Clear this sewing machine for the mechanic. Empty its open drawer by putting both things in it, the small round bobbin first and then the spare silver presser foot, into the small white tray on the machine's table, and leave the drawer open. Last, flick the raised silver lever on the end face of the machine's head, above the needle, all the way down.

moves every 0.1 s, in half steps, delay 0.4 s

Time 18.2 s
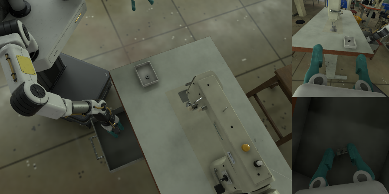C568 R483801322542585468440500420028e417694322 L509733452537522410407513466072e444661518

hold
hold
hold
hold
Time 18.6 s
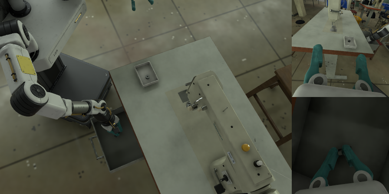C568 R483801322542585468440500420008e417694322 L509733452537522410407513466072e444661518

R500498503
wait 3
R495480503
R491458505
R485430509e477440500
R482414516
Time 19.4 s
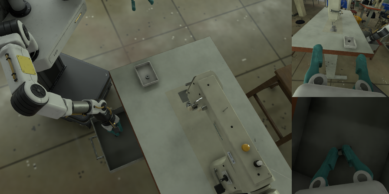C568 R483801323542585468440500420008e418694322 L509733452537522410407513466072e444661518

R486404530500498500500
R493404543500496500500
R505410561500492500500
R515420574500490500500e508436538
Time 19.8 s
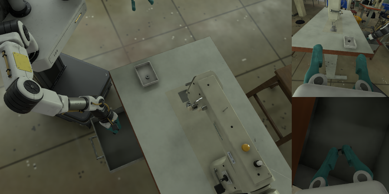C568 R481791324543585468440500420008e415687322 L509733452537522409407513466072e444661518

R529434582499488502500e521454538
R536446589502488501500e531466538
R546460593502488501500
R550470594500488500500e555480552
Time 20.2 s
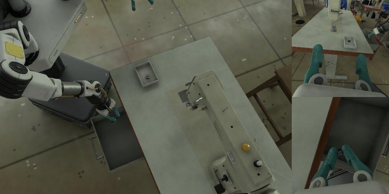C568 R481772334544585470443500418008e413670327 L509733452537522409407513466072e444661518

R553478594500488500500e560486556
R554480595501488498500e558486565
R556480594501488498500e553494561
R554482592500488500500e550496566
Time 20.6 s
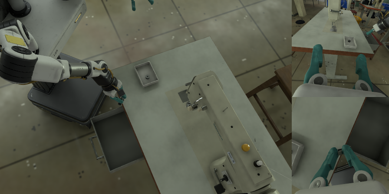C568 R489763352545585473450500413008e419662334 L509733452537522410407513465072e444661518

R554488592500488500500e551506561
R552498588500490500500e549512563
R542514572501492498500e544522551
R528524548
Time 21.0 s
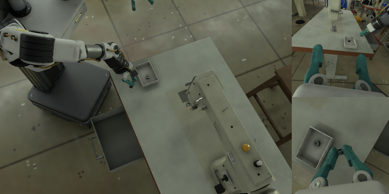C568 R501759371548585477457500410008e431660347 L509733452537522410407513465072e444661518

R512520523
hold
hold
hold
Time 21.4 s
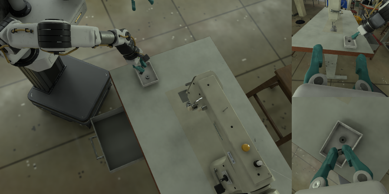C568 R511760388549585480463500407008e441662359 L509733452537522410407513465072e444661518

hold
hold
hold
R497498497
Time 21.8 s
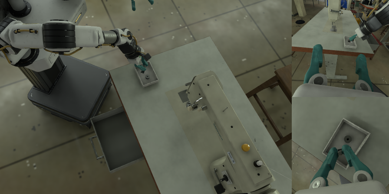C568 R512762389549585481463500407008e443665361 L509733452537522410407513465072e443661518

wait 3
R498516499
R497530497
R496532499
R497522500
R497514500
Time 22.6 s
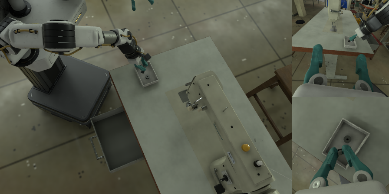C568 R512762389549585481463500407008e443665361 L509733452537522409407513466072e444661518

R497506500500500500514
hold
hold
hold
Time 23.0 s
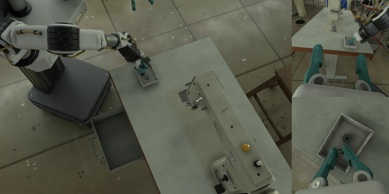C568 R512768389549585481463500407008e445668361 L509733452537522410407513466072e444661518

hold
hold
hold
hold
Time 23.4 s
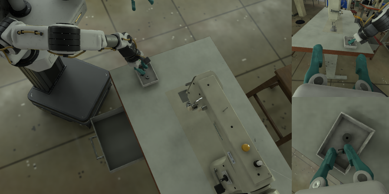C568 R512769389549585481463500407022e446669361 L509733452537522410407513466072e444661518

R496470499
R494440498500498497497
R505418491498496493500e468452492
R522414479496494486493
R546420465495492478500
R562430455493488471489
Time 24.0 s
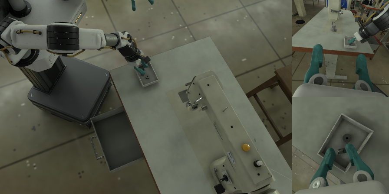C568 R512765389549585481463500407022e445668361 L509733452537522409407513466072e444661518

R571436450492486468500
R571434447492486468500e488500477
R571432447492486468500
R570434448492486465495
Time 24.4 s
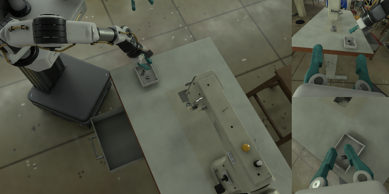C568 R516751386557580481467501406015e439658360 L509733452537522409407513466072e444661519

R569434450492486465500
R565438452492486468495
R553448460493488474500
R537462470496492479500
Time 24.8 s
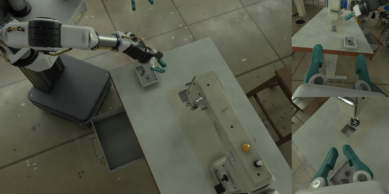C568 R533737374576562484478501402006e436657356 L509733452537522410407513466072e444661518

R518476484
R505490494
hold
hold
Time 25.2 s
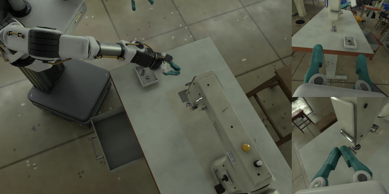C568 R545726366588546488487500401000e435661351 L509733452537522410407513466072e444661518

hold
hold
R497498500
hold
hold
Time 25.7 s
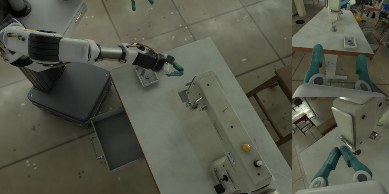C568 R547724364590543489488500401000e435662349 L509733452537522410407513466072e444661518

hold
R518508494
R538518487
R549524483
R547524484
R535524485
R520524488
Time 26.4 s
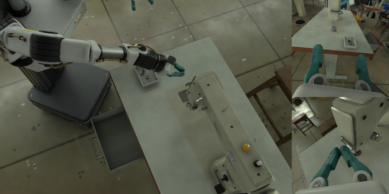C568 R549725364590543489488500401000e436663350 L509733452537522410407513465072e444661518

R508526491
R499530494
R498532496
R500536497
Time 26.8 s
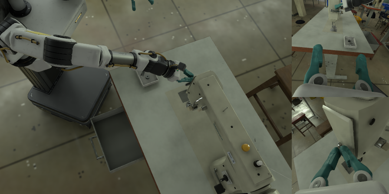C568 R558731361590543489488500401000e443672352 L509733452537522410407513465072e444661518

R501534498
R503530500
R503528500e505532494
R503524500e504528495
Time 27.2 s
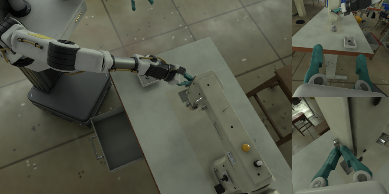C568 R559737360590543489488500401000e445677351 L509733452537522410407513465072e443661518

R501516498
R503506500
R506502499
R506500499
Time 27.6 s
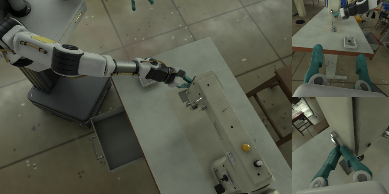C568 R560743361590542489488500401000e446683350 L509733452537522410407513466072e444661518

R507500501
R509500502
hold
R507500498
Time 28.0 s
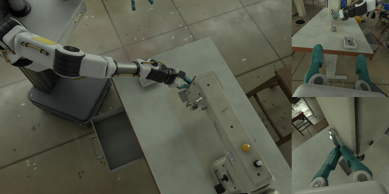C568 R561745361590543489488500401000e447685351 L508733452537522409407513466072e444661518

hold
hold
R504500495
R492494501
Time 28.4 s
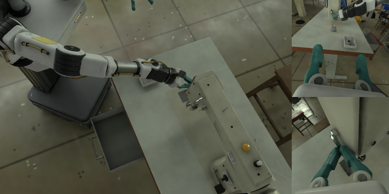C568 R561745361590543489488500401000e448686351 L509733452537522410407513465072e444661518

R472486509
R445468520500500500511
R422450527
R409440530500498500540
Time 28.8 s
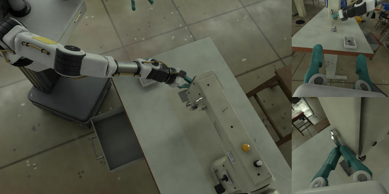C568 R561745362590543489488500401000e448686352 L509733452537522410407513465072e444661518

R408438528500500500540
R417444526500500500540e449432490
R433454523500500500534
R455470515
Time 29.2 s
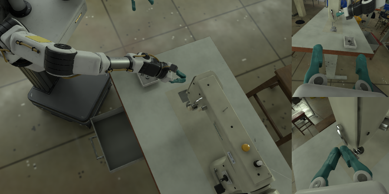C568 R552740365590542489487500401000e442677347 L509733452537522409407513466072e444661518

hold
R493496502
hold
hold
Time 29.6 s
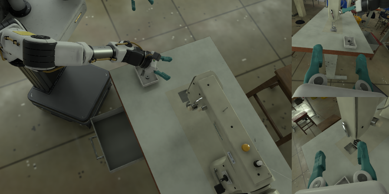C568 R535728370590542489488500401072e432663345 L509733452537521409407513466072e444661519

hold
hold
hold
hold
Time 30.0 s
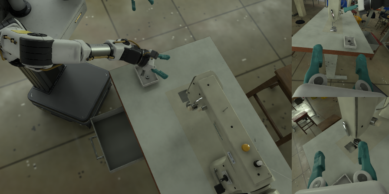C568 R533727371590542489488500401072e430660345 L509733452537522409407513466072e444661518

hold
hold
hold
hold
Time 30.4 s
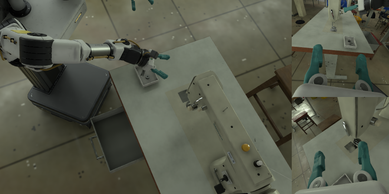C568 R533727371590542489488500401072e430660345 L509733452537522410407513466072e444661518

hold
hold
hold
hold
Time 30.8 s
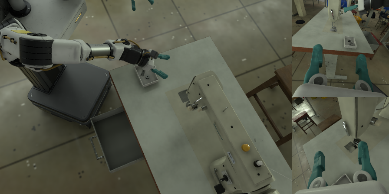C568 R533727371590542489488500401072e430660345 L509733452537522410407513466072e444661518

done
